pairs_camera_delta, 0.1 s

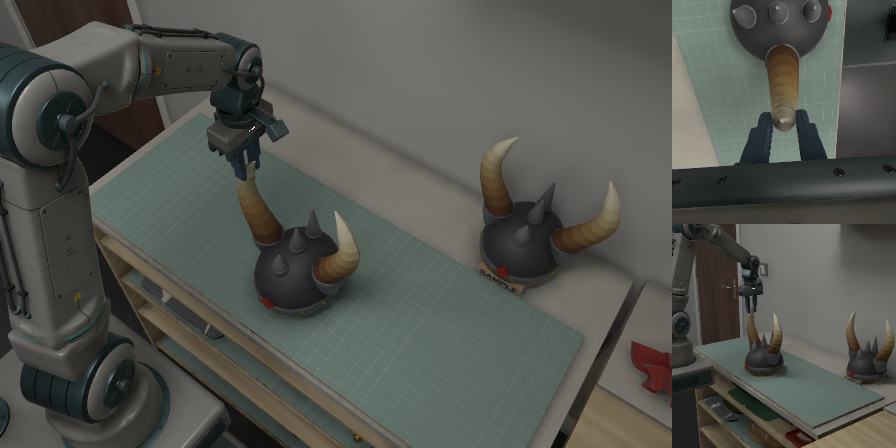R -156 -99 1012, -2 60 80, -59 64 -50, 24. Base. Camera 1042, 2 -60 -80

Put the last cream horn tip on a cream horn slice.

position x=+0 y=+4 z=+5 grip=-10 | base forward=+0 left=+0 turn_left=+0.0
